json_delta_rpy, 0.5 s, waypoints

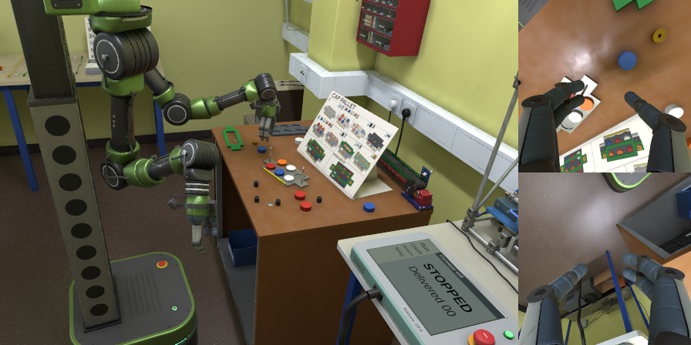R 207 -467 116, 16 0 -99, 55 83 9, 50, tips 0 -34 146, 12 33 146, -12 33 146. L 635 114 109, -3 -3 -100, 69 72 -4, 57, tips 0 37 145, 12 -37 146, -12 -36 146. Base. Camera -9 -1297 826, 34 79 -50, 93 -38 4

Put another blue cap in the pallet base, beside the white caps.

{"right": {"position": {"x": 0.1, "y": 0.2, "z": 0.1}, "rotation": {"roll": -0.1, "pitch": 0.0, "yaw": 0.0}, "thumb": {"thumb_x": 0.0, "thumb_y": 0.1, "thumb_z": 0.2}, "index": {"index_x": 0.0, "index_y": 0.4, "index_z": 0.0}, "middle": {"middle_x": 0.0, "middle_y": 0.4, "middle_z": 0.0}}, "left": {"position": {"x": -0.2, "y": 59.1, "z": -53.3}, "rotation": {"roll": 0.3, "pitch": -0.3, "yaw": -1.2}, "grip": 0.46, "thumb": {"thumb_x": 0.0, "thumb_y": -0.4, "thumb_z": 0.0}, "index": {"index_x": 0.0, "index_y": 0.1, "index_z": 0.0}, "middle": {"middle_x": 0.0, "middle_y": -0.4, "middle_z": 0.0}}}
